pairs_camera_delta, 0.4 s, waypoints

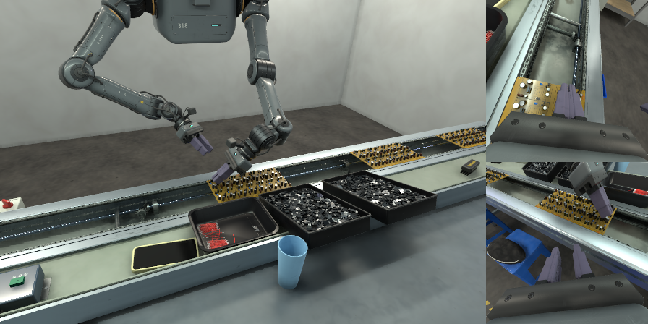R -141 -46 1152, 68 73 -12, -48 31 -82, 26. L -87 57 1012, -72 67 18, -37 -60 71, 2. Base. Camera 595, 2 -86 -50

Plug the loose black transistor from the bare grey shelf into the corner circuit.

R: position x=+0 y=+0 z=+0 | L: position x=+0 y=-2 z=+1 rotation rx=+0.1 ry=+0.1 rz=+0.0 grip=+1 | base forward=+0 left=+0 turn_left=+0.0
